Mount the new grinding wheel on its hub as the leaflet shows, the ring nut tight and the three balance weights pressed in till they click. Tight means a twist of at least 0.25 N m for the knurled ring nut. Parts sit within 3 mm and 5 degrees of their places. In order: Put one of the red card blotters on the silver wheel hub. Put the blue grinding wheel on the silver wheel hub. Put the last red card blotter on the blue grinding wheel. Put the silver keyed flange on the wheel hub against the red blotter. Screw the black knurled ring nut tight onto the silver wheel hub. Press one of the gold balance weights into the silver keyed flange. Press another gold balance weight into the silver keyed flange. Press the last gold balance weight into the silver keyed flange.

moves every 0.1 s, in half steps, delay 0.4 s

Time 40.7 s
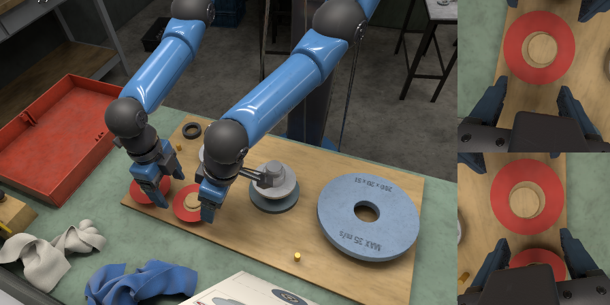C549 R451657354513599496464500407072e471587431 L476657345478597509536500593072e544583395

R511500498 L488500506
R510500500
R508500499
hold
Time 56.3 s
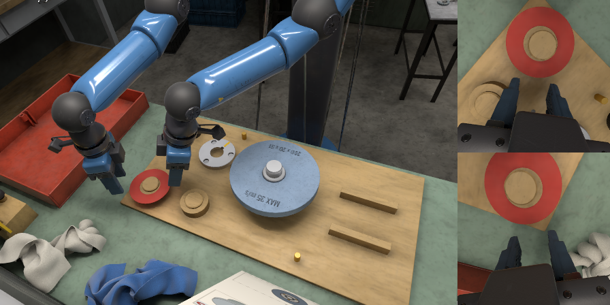C549 R418654361499600500512500401040e458580428 L451655365470595496489500599040e536584407

R502528501 L499528502
R509516501 L493518500
R515506503 L486508499
R512502504
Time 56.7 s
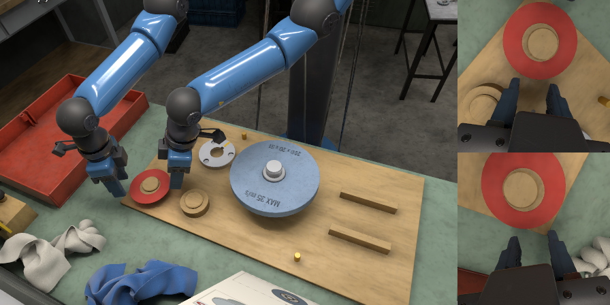C549 R418658361500600500512500401040e457579428 L450659365470595496489500599040e535583407

L494498501
hold
hold
R507484500 L494480498
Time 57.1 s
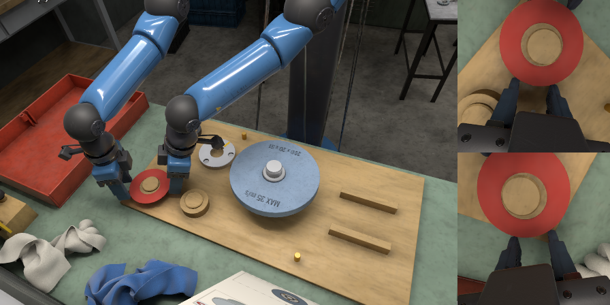C549 R419661361499600500511500401040e458579428 L449663365470595496488500599040e532579405

R512466501 L497462498
R530456499 L515452496500500500500
R554454497501498496500 L538448495501500498500
R578458495 L561452495501500496500
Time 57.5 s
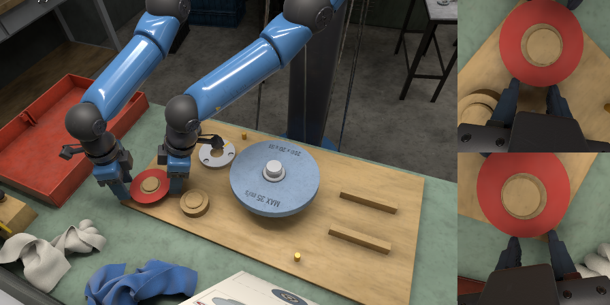C549 R419661361498600500511500401040e458580428 L449663365470595496488500599040e531579405

R592464495502500494500 L576458491501500496500
R598468494 L580462491501500496500
R598468494 L579462490501500496500
R596468493500498493500 L579464490500500493500
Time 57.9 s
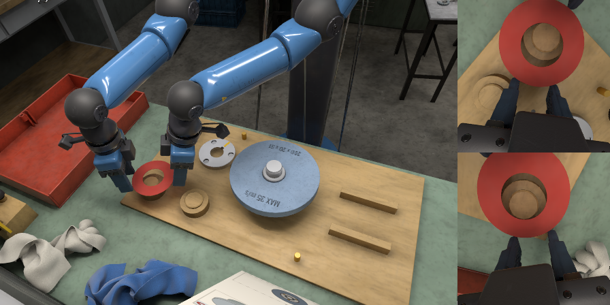C549 R426651361499600499512500401040e462584431 L456653364473596497488500599040e538585407

R596470493501498491500 L579464490500500493500
R598470494 L580464491501500496500
R601472494502500494500 L583466491501500496500
R602480492503500492500 L583474491500500493500
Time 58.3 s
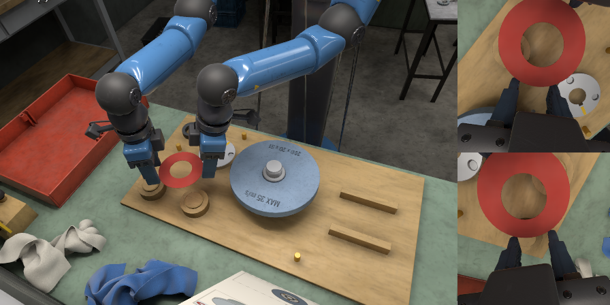C549 R445643359499600499511499401040e471589434 L475645363478598498488500599040e551594411

R602486492501498491500 L583482491500500493500
R605494492 L584490489502500494500
R605500492 L584496489502500494500
R601502494500498493500 L584500489499500494500
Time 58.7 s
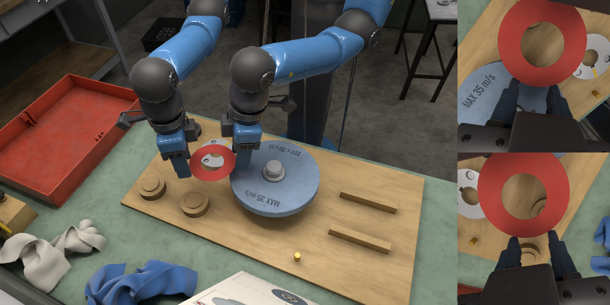C549 R464637357502600500511499401040e479591435 L494639361484599498488500599040e560599414

R592502495501498491500 L579502490499500494500
R566512498 L552510493
R537524500 L524520498500500500500
R519532501 L506526499
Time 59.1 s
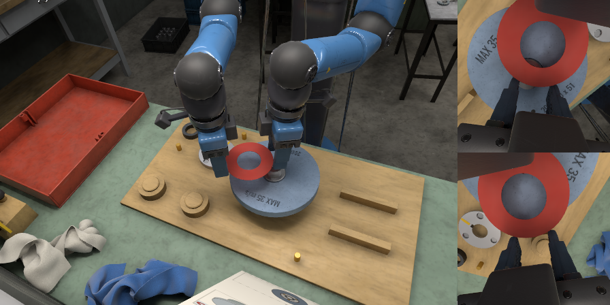C549 R485636355503600500511499401040e486591434 L515637359491600499488499599040e569602417

R509530501 L497524498
R508518503 L494514498
hold
L496498499
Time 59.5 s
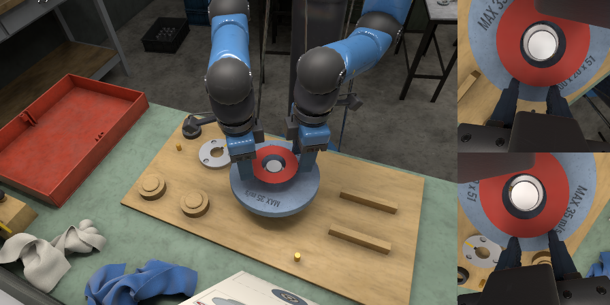C549 R495640355505600500511500401040e491591434 L526641358494600500488499599040e575604420

R509500501
hold
hold
R506506502 L493502500
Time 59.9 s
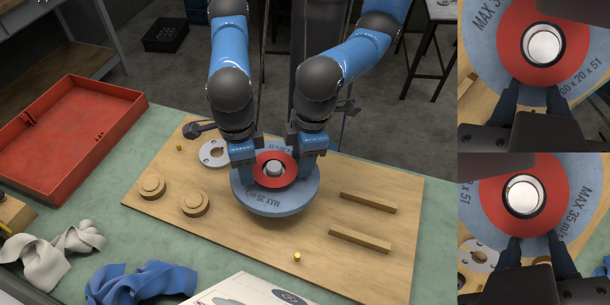C549 R495643355506600500511500401041e491591434 L525644358494600500488499599040e575604421

R506512502 L493508500
R508514503 L494510501
R508512503 L497508500
R500508500 L504504501
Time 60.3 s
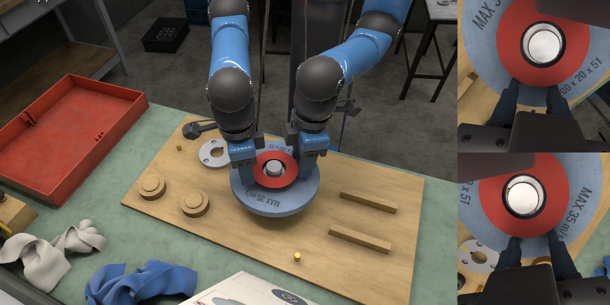C549 R495643355506600500511500401041e491591434 L525644358494600500488499599040e575604421

R491502499 L514500501
R488500499
hold
L502500501
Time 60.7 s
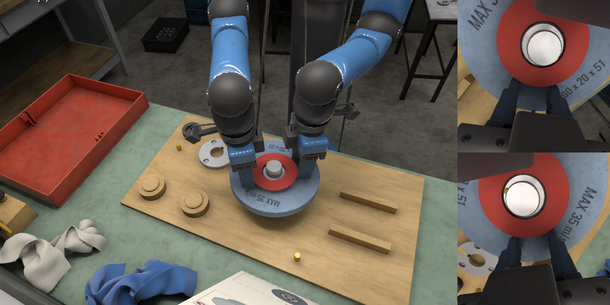C549 R495646355506600500512500401040e491592434 L525646358494600500488499599040e576604421

hold
hold
hold
R500488500 L500490500
R498480503500500500496 L498478503500500500496
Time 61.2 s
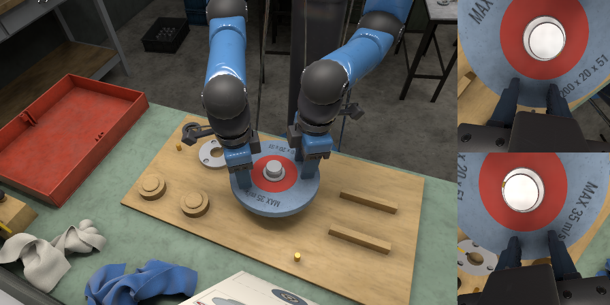C549 R494646355507600501512500401040e490591434 L527646359493600499488500599040e577604423

R479484519500502500500 L478464516
R458492541501504498500 L458458534499504502500
R442496557500504497500 L443454548499506502507
R433498565500504497500 L436460558500504503500
R434506568501506496500 L431474561500504503500
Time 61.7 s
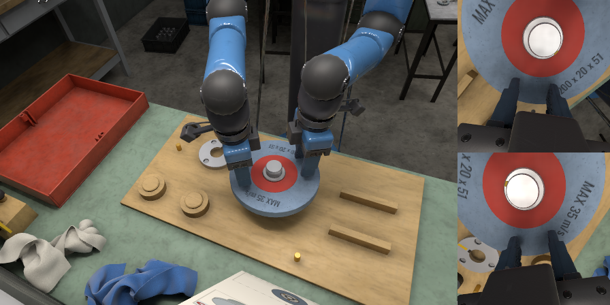C549 R493644355507600500512500401040e490591434 L527643359493600500488500599040e577604422

R438516566 L429488564500506503500
R441530561501504498500 L427496563502506504500
R443538558501506498500 L429506560502506504500
R449542554501504498500 L439530554500504503500
